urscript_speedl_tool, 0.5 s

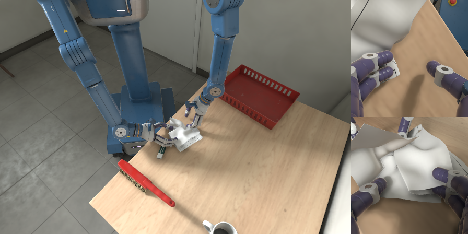R -30 782 496, 91 40 12, 18 -13 -97, 60, tips 0 -39 145, 12 38 146, -12 38 147. L 51 773 570, -42 90 -4, -25 -7 97, 43, tips 0 31 145, 12 -29 147, -12 -29 146. Camera 799, -1 80 61, 100 2 0

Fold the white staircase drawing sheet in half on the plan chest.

speedl(in_tool([0.000, 0.000, 0.000, 0.00, 0.00, 0.00]), a=5) # right
rq_move(129) # right
set_thumb([0.000, 0.000, 0.000]) # right
set_index([0.000, 0.000, 0.000]) # right
set_middle([0.000, 0.000, 0.000]) # right
speedl(in_tool([-0.023, -0.002, -0.011, -0.10, -0.01, 0.20]), a=5) # left
rq_move(164) # left
set_thumb([0.000, 0.000, 0.000]) # left
set_index([0.000, -0.002, 0.000]) # left
set_middle([0.000, 0.000, 0.000]) # left
